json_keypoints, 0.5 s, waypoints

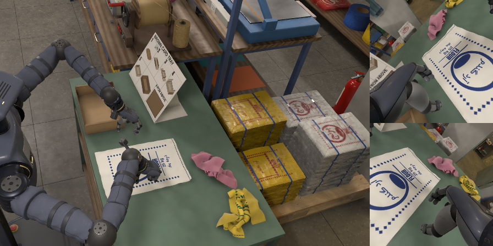R 542 -164 963, -15 1 -99, 97 18 -14, 58, tips 15 10 124, 23 83 125, 6 83 125, -10 40 66, -22 39 60. L 544 116 963, -15 -1 -99, -97 20 14, 57, tips 15 -11 124, 23 -83 125, 6 -83 125, -10 -40 65, -21 -39 59. Base. Camera 226 -1037 2270, 33 62 -72, 93 -36 11
{"right": {"points": [559.9, -165.1, 1081.7, 504.5, -171.2, 968.5, 580.0, -157.0, 957.4], "thumb": [15.1, 10.4, 124.0], "index": [23.4, 83.0, 125.2], "middle": [6.0, 83.1, 124.9], "ring": [-9.9, 40.0, 65.8], "little": [-21.5, 39.2, 59.6]}, "left": {"points": [561.6, 117.0, 1082.1, 506.9, 124.0, 968.8, 581.2, 108.6, 957.9], "thumb": [15.0, -11.2, 124.0], "index": [23.4, -82.8, 125.2], "middle": [6.5, -82.9, 125.5], "ring": [-9.6, -40.3, 65.5], "little": [-20.9, -39.2, 59.3]}, "base": [0.0, 0.0, 0.000]}

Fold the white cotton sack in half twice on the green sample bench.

{"right": {"points": [576.3, -133.7, 1001.6, 539.5, -133.0, 880.8, 617.8, -132.8, 882.4], "thumb": [15.2, 9.9, 124.0], "index": [23.4, 83.4, 125.2], "middle": [6.0, 83.4, 124.9], "ring": [-9.9, 39.9, 65.8], "little": [-20.8, 39.4, 59.0]}, "left": {"points": [578.9, 100.6, 1002.0, 542.4, 101.4, 881.3, 619.8, 99.8, 882.7], "thumb": [15.1, -10.7, 124.0], "index": [23.4, -83.1, 125.2], "middle": [6.5, -83.3, 125.5], "ring": [-9.6, -40.2, 65.6], "little": [-20.7, -39.3, 59.3]}}
